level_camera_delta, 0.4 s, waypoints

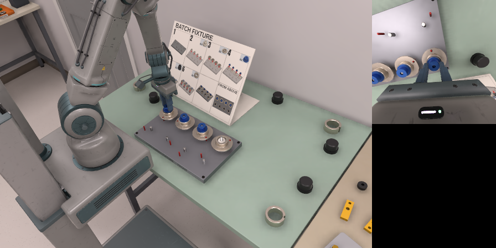R -168 772 940, -1 100 0, -60 -1 80, 28. Base. Camera 850, -8 68 73, 99 12 0

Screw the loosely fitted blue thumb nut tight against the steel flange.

R500500497499577501473 B500500500
